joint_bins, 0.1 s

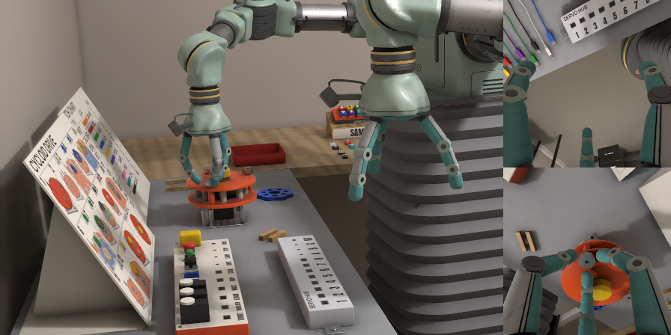R joints 97 8 -108 72 -106 91 -66, 563 -10 108, 0 0 -100, 19 -98 0, 32, tips 0 -24 147, 21 12 147, -21 12 147. L joints 119 83 -108 104 -127 123 -112, 378 509 209, 0 0 -100, 0 -100 0, 142, tips 0 82 147, 71 -41 147, -71 -41 147. Torso joints 329. Base. Camera 781 1525 494, -19 -95 -23, -98 21 -6

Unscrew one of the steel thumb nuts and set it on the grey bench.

127 127 131 125 126 132 169 58 128 128 128 128 128 128 128 128 128 128 128 128 128 128 128 128 255 128 128 128 128 128 128 128 128 128 128 128 128 128
